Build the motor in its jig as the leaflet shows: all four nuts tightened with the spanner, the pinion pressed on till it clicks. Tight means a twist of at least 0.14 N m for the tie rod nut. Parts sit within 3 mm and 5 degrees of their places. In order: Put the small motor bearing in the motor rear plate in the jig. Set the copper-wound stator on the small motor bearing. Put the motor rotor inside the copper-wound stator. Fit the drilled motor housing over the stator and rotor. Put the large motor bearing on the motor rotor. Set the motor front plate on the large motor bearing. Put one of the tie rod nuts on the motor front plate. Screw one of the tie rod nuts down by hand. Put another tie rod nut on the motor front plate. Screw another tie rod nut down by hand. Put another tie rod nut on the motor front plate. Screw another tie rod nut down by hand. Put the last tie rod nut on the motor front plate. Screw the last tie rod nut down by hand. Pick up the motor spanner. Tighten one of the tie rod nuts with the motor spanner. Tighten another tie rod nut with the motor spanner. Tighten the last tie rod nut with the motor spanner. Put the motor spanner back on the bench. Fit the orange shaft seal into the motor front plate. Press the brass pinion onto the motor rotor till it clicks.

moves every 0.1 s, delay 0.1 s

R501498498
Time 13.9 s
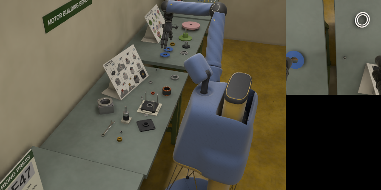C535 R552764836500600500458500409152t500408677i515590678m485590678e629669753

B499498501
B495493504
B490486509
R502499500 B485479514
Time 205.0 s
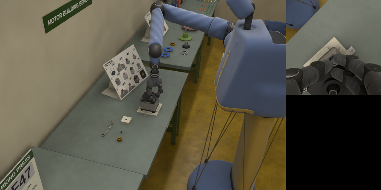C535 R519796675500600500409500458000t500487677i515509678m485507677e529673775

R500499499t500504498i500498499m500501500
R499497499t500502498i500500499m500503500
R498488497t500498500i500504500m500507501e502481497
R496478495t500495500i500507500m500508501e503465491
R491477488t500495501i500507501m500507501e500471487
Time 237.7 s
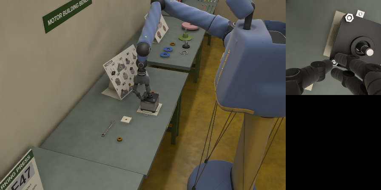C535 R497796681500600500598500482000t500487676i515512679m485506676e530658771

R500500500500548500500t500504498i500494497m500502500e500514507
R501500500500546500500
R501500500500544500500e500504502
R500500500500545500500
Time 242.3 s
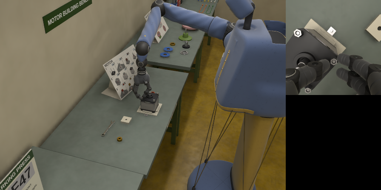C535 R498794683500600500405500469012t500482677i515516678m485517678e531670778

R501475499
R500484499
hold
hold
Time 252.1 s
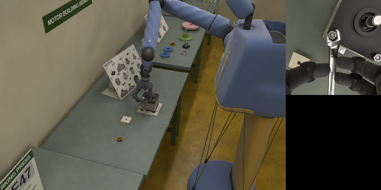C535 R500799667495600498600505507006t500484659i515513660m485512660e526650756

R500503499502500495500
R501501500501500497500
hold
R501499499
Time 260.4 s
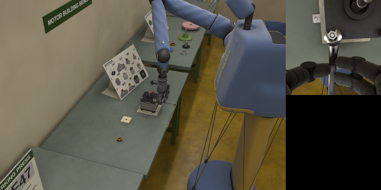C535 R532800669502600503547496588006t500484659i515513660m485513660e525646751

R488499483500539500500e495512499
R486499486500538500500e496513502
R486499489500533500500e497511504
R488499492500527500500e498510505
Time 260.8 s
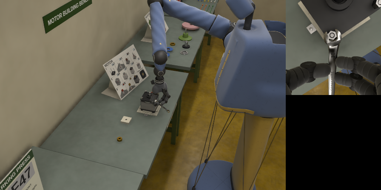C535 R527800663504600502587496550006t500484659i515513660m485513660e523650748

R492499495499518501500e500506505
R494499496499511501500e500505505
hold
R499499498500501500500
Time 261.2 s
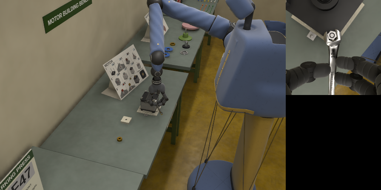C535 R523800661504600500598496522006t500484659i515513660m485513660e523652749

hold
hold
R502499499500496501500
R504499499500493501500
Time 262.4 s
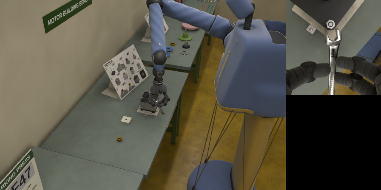C535 R526798657503600501596497527006t500484659i515513661m485513660e522651746

R503488508499483501500
R503490512499477501500e509487514
R504492517498470501500e512486518
R506495521498465502500
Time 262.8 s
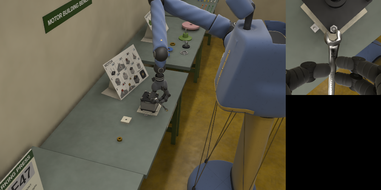C535 R527793660502600500587498549006t500484659i515513661m485513660e525645750

R506496526497462502500
R507497531498460501500
R507498532497459501500e520494538
R507498532497459500500
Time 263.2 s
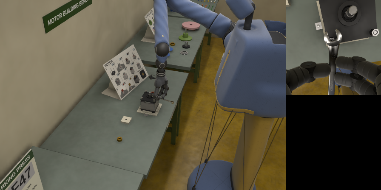C535 R529792672501600497549502587006t500484659i515513661m485513660e531642762

R507498531497460500500
R507498531498460499500
R506499530498462499500e519510538
R505499527498465499500e518529546
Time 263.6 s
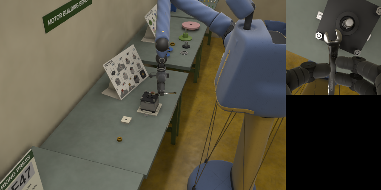C535 R532792686504600493491507599006t500484659i515513661m485513660e540640777

R505500525499470498500e515532540
R505502525499473498500e515517528
R506503522500480499500e513506519
R506505520500488499500e512511520
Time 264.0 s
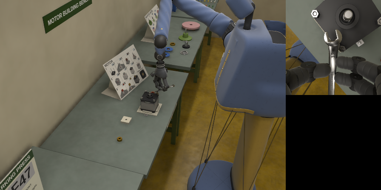C535 R534792698510599493447511584006t500484659i515513661m485513660e547649793

R504507516500494500500e511519522
R503508512e508522517
R502506507501500500500e504516511
hold
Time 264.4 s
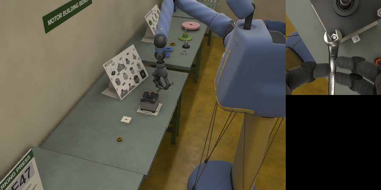C535 R536795705511599493437512577006t500484659i515513661m485513660e552655800

hold
hold
hold
hold
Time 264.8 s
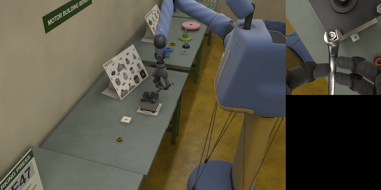C535 R536796706511599494438511577006t500484659i515513661m485513660e551657801

R501498500501499500500
R501500499502499501500
R501502499502500502500
R501503499502500502500
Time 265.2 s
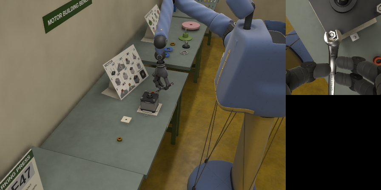C535 R536796706510599495437510577006t500484659i515513661m485513660e551656800

R502502499
R502501498
R502500498
R502500498501500502500
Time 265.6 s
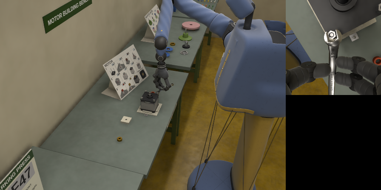C535 R536798706509600497437508577006t500484659i515513661m485513660e549657799

R503500497502500504500
R503500497504500506500
R502501497506500508500i500490494
R502503498505500507500
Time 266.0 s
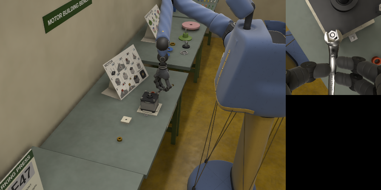C535 R536798706505600499437504577006t500484659i515513661m485513660e548656797

R501503498504500505500
R502502499
hold
hold
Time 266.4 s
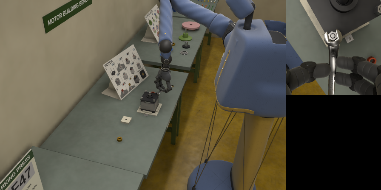C535 R536800705496600505437493577006t500484659i515513661m485513660e543656791

hold
R504499494500511500500
R508499489500524500500e493501491
R510499484500533500500e489501485
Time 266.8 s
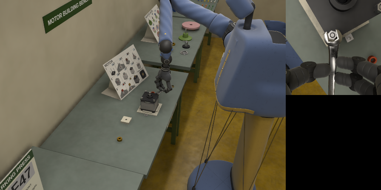C535 R537800705496600506442493581006t500484659i515513661m485513660e543656791

R509498481500537500500e488503484
R506499479500540500500e488505486
R503499479500539500500e488505484
R501498481500534500500e491505489
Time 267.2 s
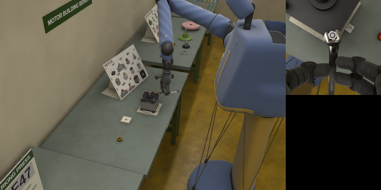C535 R540800699499600507484493598006t500484659i515513661m485513660e537657783

R499498484499527499500e496505495
R499499488499519500500
R499498493500511500500
R500498495500505500500
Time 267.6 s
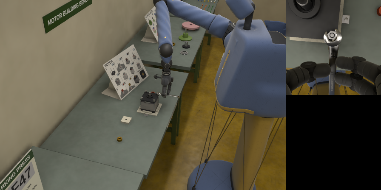C535 R540800692502600506532493595006t500484659i515513660m485513661e534658778

hold
hold
hold
R501498500500496500500
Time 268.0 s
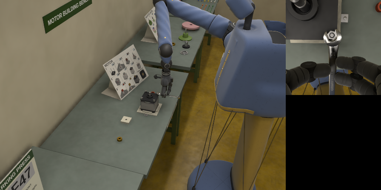C535 R540800692503600506536493593006t500484659i515513660m485513661e533658777

R502498502500493500500
R504499502500494501500
R506499500
R509498499
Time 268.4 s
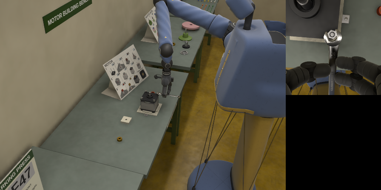C535 R541800692502600506529493595006t500484659i515513661m485513661e534658778

R511496499
R510493499
R506489499
R499487501500500499500
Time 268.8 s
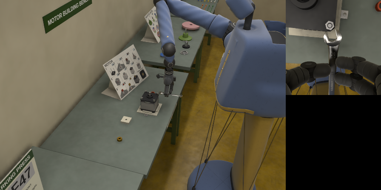C535 R544798692502600506529493595006t500484659i515513660m485513661e534658778

R492487505500499499500
R483490511499496500500e515492519
R477493516498490500500
R472496519497480500500
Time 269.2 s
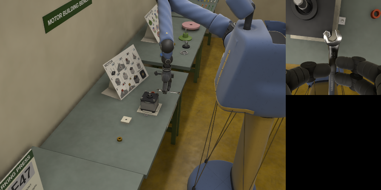C535 R539794696502600505525494597006t500484659i515513660m485513661e538654783

R470498520496472499500
R471499519495470499500e521504527
R475500517495471499500e519503524
R478500514496473499500e514503518
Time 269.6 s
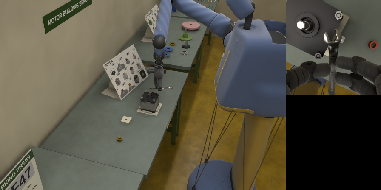C535 R527794705503600500485501599006t500484659i515513660m485513661e546654794

R481500512497476498500e509503512
R484500510498480498500e505503507
R486501508498484499500e504502505
R490502506499488500500
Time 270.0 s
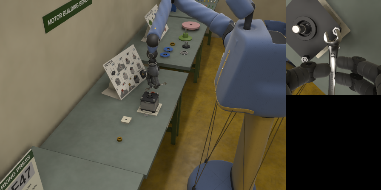C535 R519795710507600496454506588006t500484659i515513660m485513661e550655799

R493502504499491500500
R497500502500495500500
hold
R501499499500500500500
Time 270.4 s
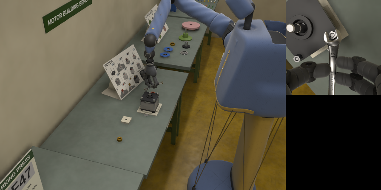C535 R516796712508600496444508583006t500484659i515513660m485513661e551655799

hold
hold
R501500499501501499500
R501503499501502499500
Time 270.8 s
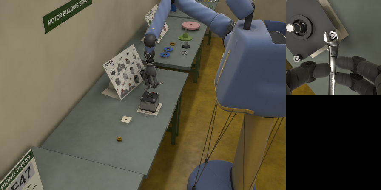C535 R516796712508600496444508583006t500484659i515513660m485513661e551655799

R501504499
R501503499
R501501498
R502500498
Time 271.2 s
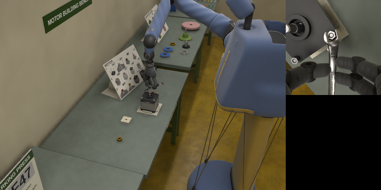C535 R516798712509600496446508584006t500484659i515513660m485513661e550656799

R503499497501500501500
R503499497503500503500
R502500497505500506500
R502501498507500508500e492505493
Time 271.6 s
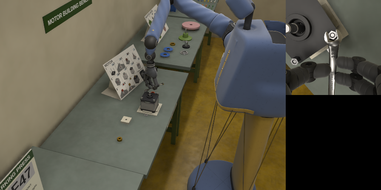C535 R516799711506600499446504584006t500484659i515513661m485513661e549656798

R502502498506500507500e493512497
R502503498504500504500e494514498
R501502499502499502500
R500500499501499501500
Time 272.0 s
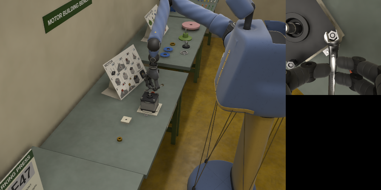C535 R517800711498600506446494584006t500484659i515513661m485513661e546659795

hold
hold
hold
hold
hold
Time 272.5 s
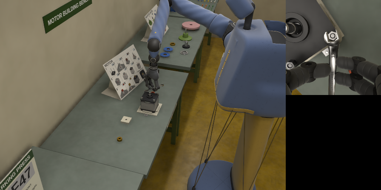C535 R516800711497600506445493584006t500484659i515513661m485513661e545659795

hold
R505499494500513500500
R508499488500526500500
R508499485500530500500
R506499485500527500500
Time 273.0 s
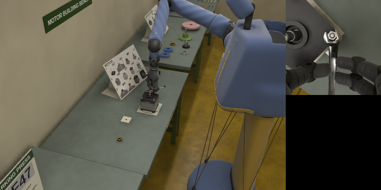C535 R518800709499600507467493594006t500484659i515513660m485513661e544661794

R504499488500521500500
R502498492500513499500t500510494
R502498496500506499500
hold
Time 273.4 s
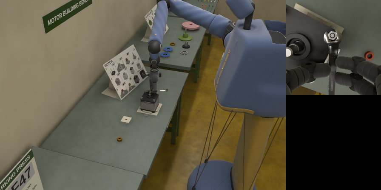C535 R519800705501600507493493600006t500484659i515513660m485513660e541663791

hold
R501499500500497500500
R501499501500495500500e502497501
R503499501e502498501
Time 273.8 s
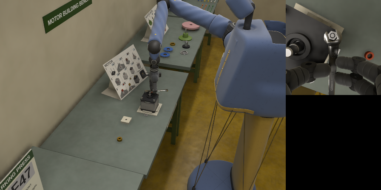C535 R519800705501600507491493599006t500484659i515513660m485513661e541663791

R505498501
R508497502500499500500
R510495503
R509492502
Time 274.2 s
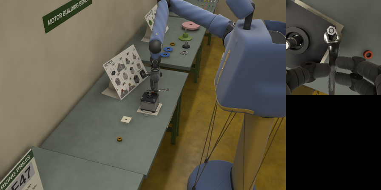C535 R522800706501600507489493599006t500484659i515513660m485513660e542662792

R506489501
R499486498
R491484496501501500500
R481482494500505500500
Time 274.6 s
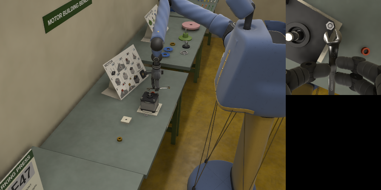C535 R522795707500600507489493599006t500484659i515513660m485513660e544659793

R476482492500511500500
R476485493499522500500
R479489494498534500500e500502500
R483493496498542500500e501507504
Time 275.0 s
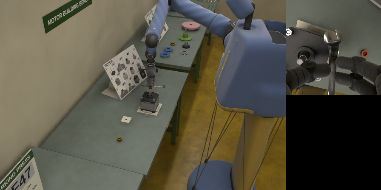C535 R514790704502600506507494600006t500484659i515513660m485513660e543656791

R485495496498546500500e502511508
R487496496498547501500e503514510
R487496496498547501500e504513511
R487498495498548502500e503513509
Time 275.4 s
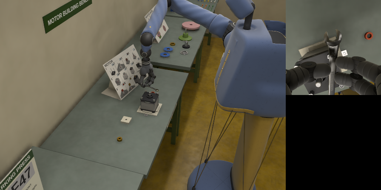C535 R506788703504600500573497568006t500484659i515513660m485513660e543659793

R488499496498548502500e503513508
R489501496498548502500e502514507
R490503496499548503500e500514505
R491505496500548503500e497515501
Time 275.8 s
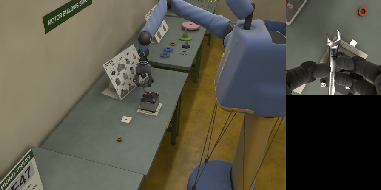C535 R500788701500600497600500504006t500484659i515513660m485513660e544664795

R491506496500547503500e496514499
R492506496500545502500e494513496
R492505496501543502500e492507492
R492505496501539502500e491493486
